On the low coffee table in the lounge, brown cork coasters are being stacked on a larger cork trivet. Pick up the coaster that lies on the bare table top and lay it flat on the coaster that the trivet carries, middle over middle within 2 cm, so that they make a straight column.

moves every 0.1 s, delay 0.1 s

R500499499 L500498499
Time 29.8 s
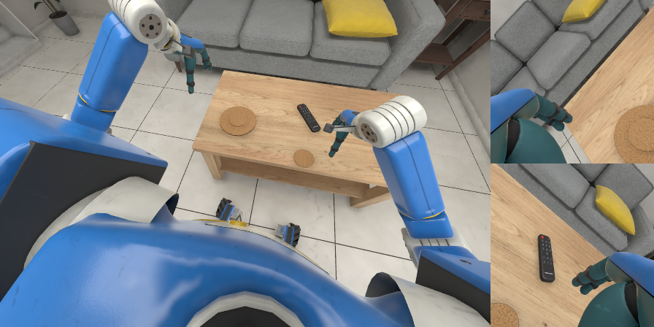C564 R571608326500600500535500594096t515488623i521606624m504606625e606604248 L466586368501600500466500406096t515512623i521394624m504394625e399586310

Rm500498500
Ri498500500m500481499
Ri496500500m500456485
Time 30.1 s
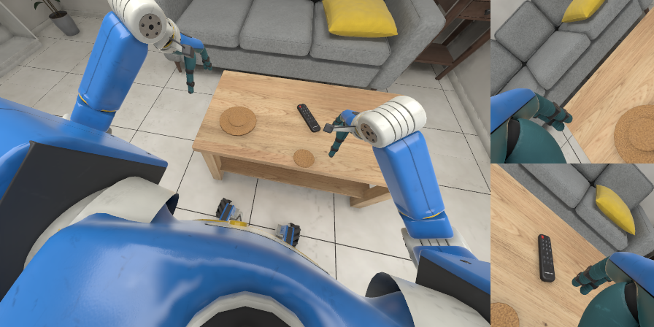C564 R571608326500600499535500594096t515488623i521606624m504605625e606604248 L466586368501600500466500406096t515512623i521394624m504394625e399586310

Ri495500500m501444462
Ri496500500m502456456
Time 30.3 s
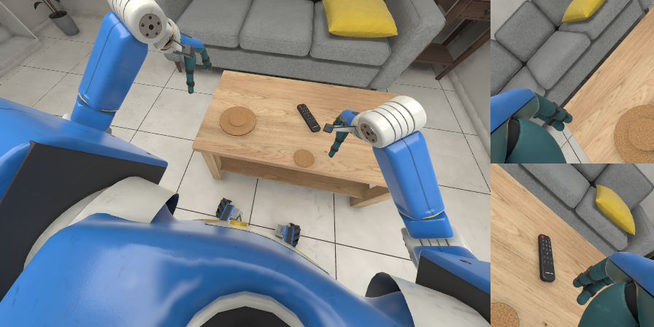C564 R571608326500600499535500594087t515488623i519605624m504575619e606604248 L466586368501600500466500406096t515512623i521394624m504394625e399586310

Rm502480467
Rm501495485
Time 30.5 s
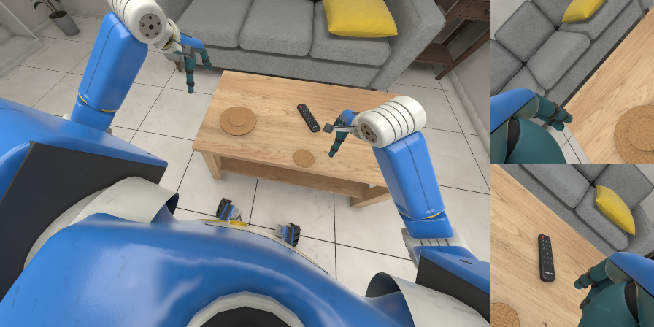C564 R571608326500600499535500594073t515488623i516605624m505546587e606604248 L466586368501600500466500406096t515512623i521394624m504394625e399586310

Rm501498493
Rm500500495
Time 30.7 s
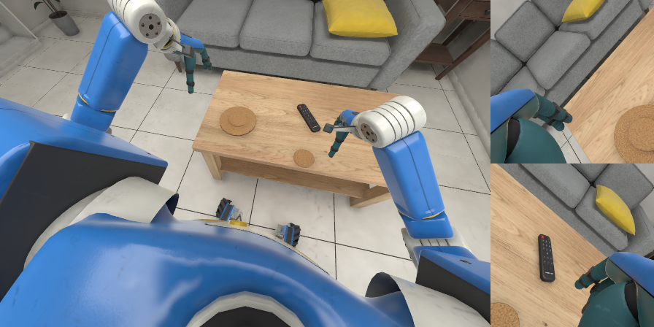C564 R571608326500600499535500594072t515488623i516605624m506544579e606604248 L466586368501600500466500406096t515512623i521394624m504394625e399586310

R500502501500495500500
R499508502500487500500
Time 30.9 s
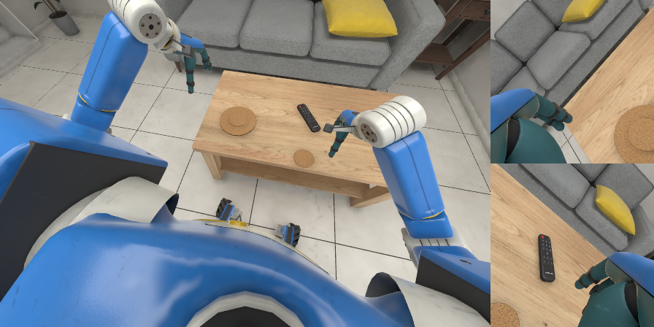C564 R571608326500600499534500594072t515488623i516605624m506543575e606604248 L466586368501600500466500406096t515512623i521394624m504394625e399586310

R498516504500481500500
R496522506501479500500
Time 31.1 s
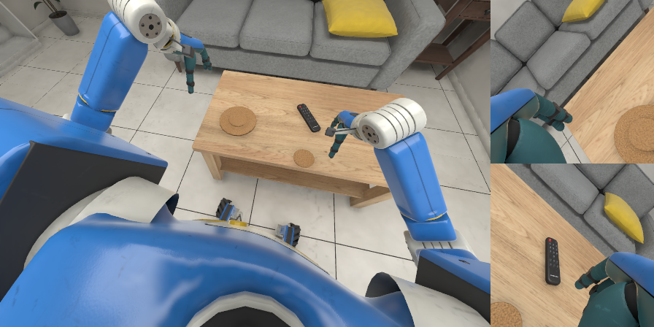C564 R570611326501600499524501597072t515488623i516605624m506544575e607604246 L466586368501600500466500406096t515512623i521394624m504394625e399586310

R496525507501479500500
R496526507500480501500
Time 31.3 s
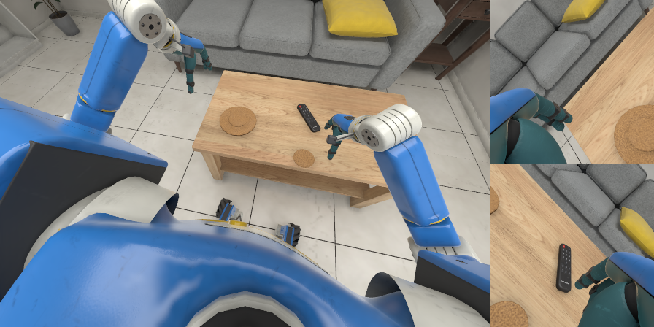C564 R569616328501600500509500600072t515488623i516605624m506544574e609604243 L466586368501600500466500406096t515512623i521394624m504394625e399586310

R497525507500480501500
R498525507500480500500
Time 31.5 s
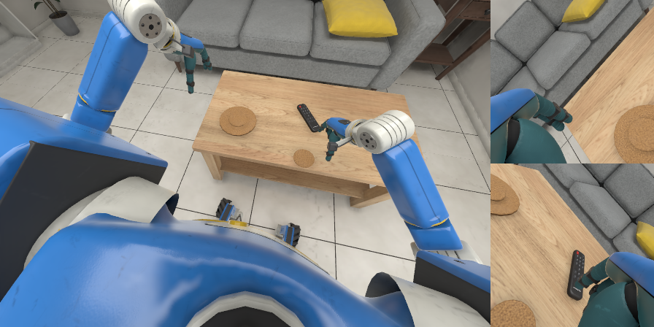C564 R568621330500600499495501600072t515488623i516605624m506544574e609604240 L466586368501600500466500406096t515512623i521394624m504394625e399586310

R499525506501479500500
R499526506501479501500
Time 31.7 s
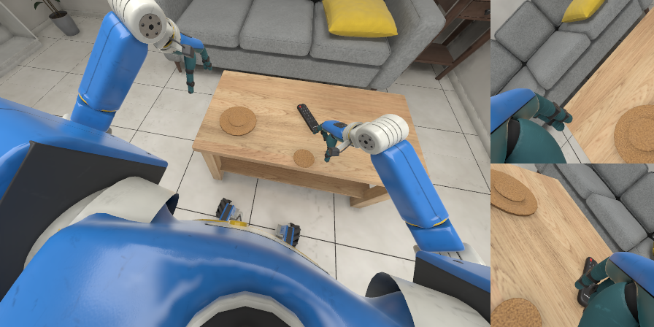C564 R568627331501600499481501598072t515488623i516605624m506544574e610604239 L466586368501600500466500406096t515512623i521394624m504394625e399586310

R500526505500480501500
R500525505500480500500
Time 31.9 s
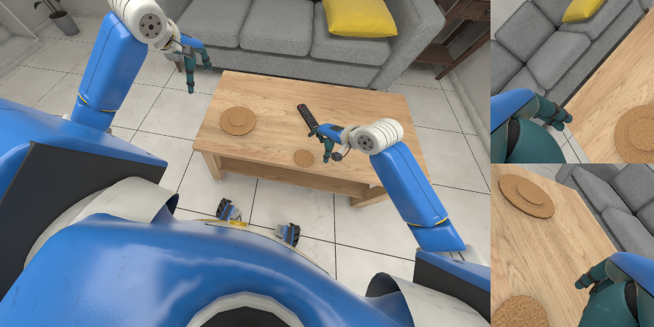C564 R568633333500600500466500594072t515488623i516605624m506544574e611603238 L466586368501600500466500406096t515512623i521394624m504394625e399586310

R500523506501480500500
R499520506501479500500
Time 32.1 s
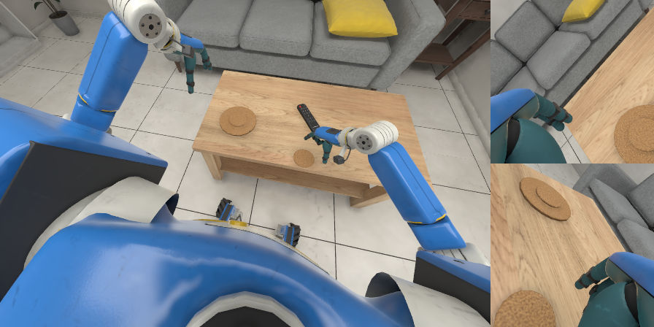C564 R568638334501600500453501588072t515488623i516605624m506544574e612603238 L466586368501600500466500406096t515512623i521394624m504394625e399586310

R499515504500480500500
R499511503500480500500
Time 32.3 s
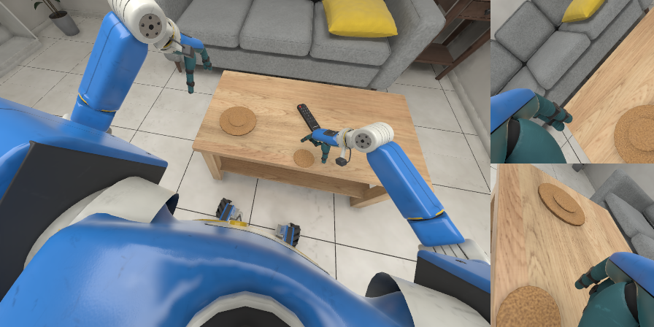C564 R568642335501600500440500580072t515488623i516605624m506544574e612602240 L466586368501600500466500406096t515512623i521394624m504394625e399586310

R500506502500485500500
R500501500500492500500
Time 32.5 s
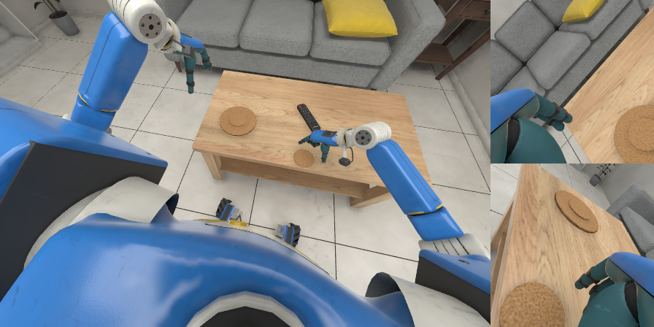C564 R568644336501600500430500571072t515488623i516605624m506544574e612601242 L466586368501600500466500406096t515512623i521394624m504394625e399586310

hold
R500498499
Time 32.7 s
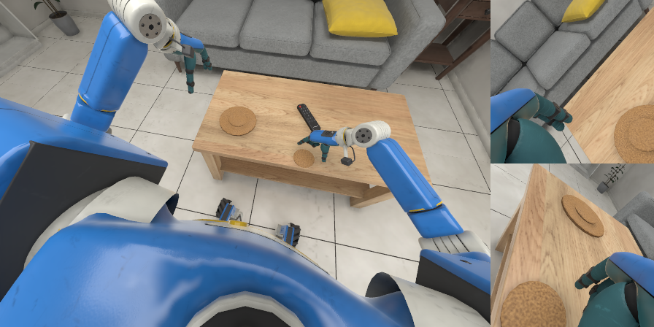C564 R568645336501600500427501568072t515488623i516605624m506544574e613600243 L465586368501600500466500406096t515512623i521394624m504394625e399586310

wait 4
R500498499
hold
hold
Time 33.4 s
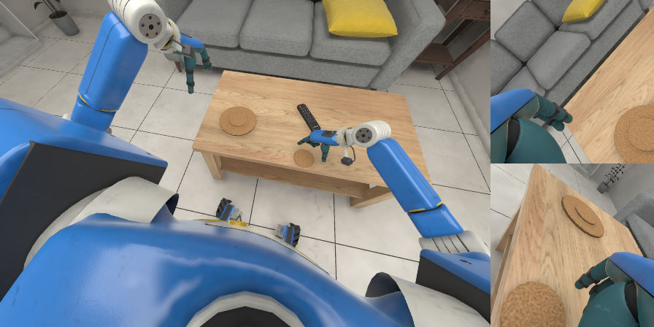C564 R567644336501600500427501569072t515488623i516605624m506544574e613600244 L466586368501600500466500406096t515512623i521394624m504394625e399586310

hold
R495502496
R488507492
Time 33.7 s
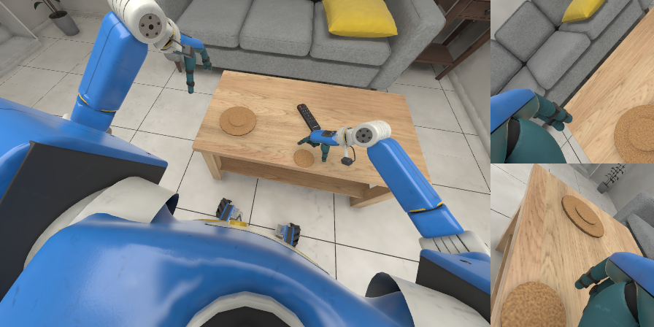C564 R567644335501600500427501569072t515488623i516605624m506544574e613600243 L466586368501600500466500406096t515512623i521394624m504394625e399586310

R486513491
R491516494
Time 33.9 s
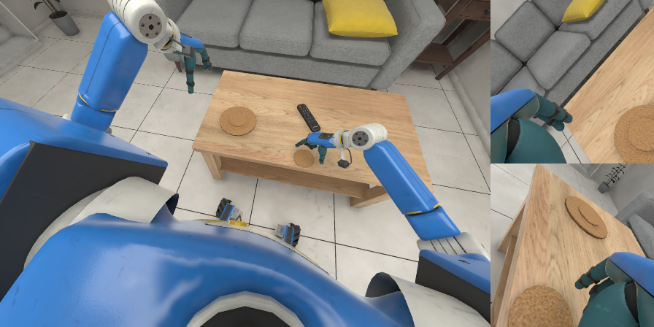C564 R565647334501600500427501569072t515488623i516605624m506544574e612601243 L465586368501600500466500406096t515512623i521394624m504394625e399586310

R496517497
R499514499
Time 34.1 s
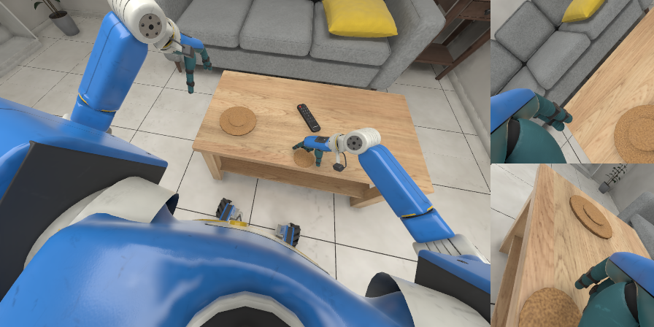C564 R563650333501600500427501569072t515488623i516605624m506544574e611603242 L466586368501600500466500406096t515512623i521394624m504394625e399586310

R500508499
R500503499
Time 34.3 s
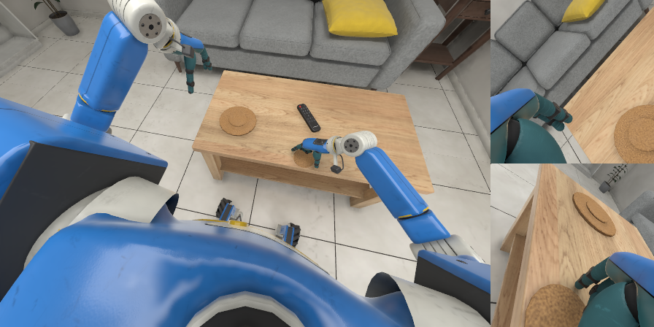C564 R563653333501600500427501569072t515488623i516605624m506544574e610604241 L466586368501600500466500406096t515512623i521394624m504394625e399586310

R500501500
Rt500501500i500498501
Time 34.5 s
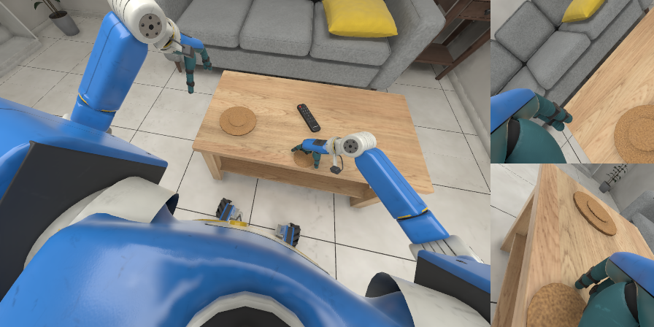C564 R563654333501600500427501569073t515488623i516606624m506544574e610604241 L466586368501600500466500406096t515512623i521394624m504394625e399586310

Rt500505502i500490502
R500500499i500491502
Rt500510501i500494501
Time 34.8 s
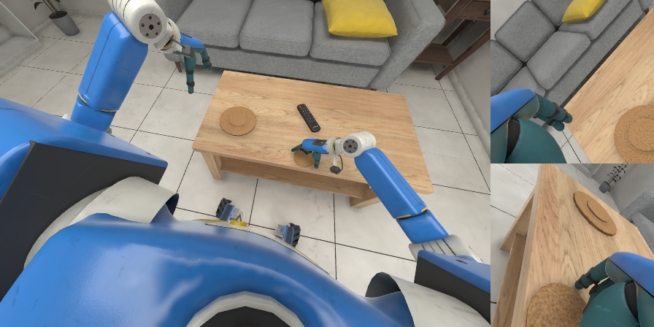C564 R563654333501600500427500569071t515488623i516604624m506544574e610604241 L466586368501600500466500406096t515512623i521394624m504394625e399586310

R501501498500500500500i500498500
Ri500500499
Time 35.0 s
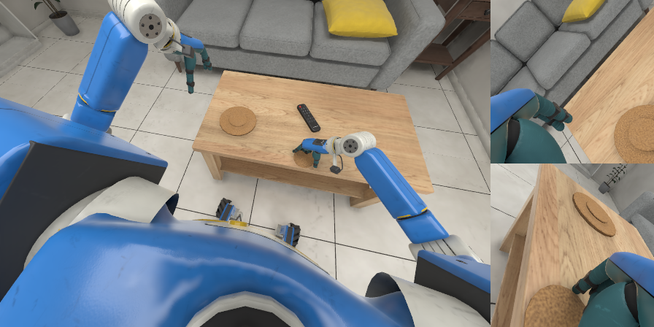C564 R563653333500600501427500569064t515492624i515597626m506544574e610604241 L466586368501600500466500406096t515512623i521394624m504394625e399586310

R501501499t500502501i500503499
R501500499t500504502i500501500m500500498
